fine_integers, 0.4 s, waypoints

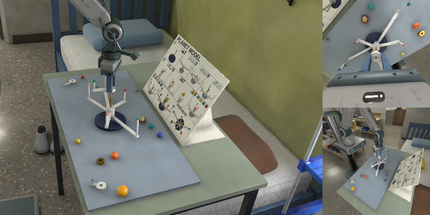R 566 -9 175, 0 0 -100, -47 -88 0, 29. Base. Camera 327 -1138 865, 31 77 -56, 95 -31 9
56602,-872,17456,30488,-7533,-66,2865,0,0,0

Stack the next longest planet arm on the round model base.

56602,-872,14856,30461,-7662,-36,1866,2,0,4
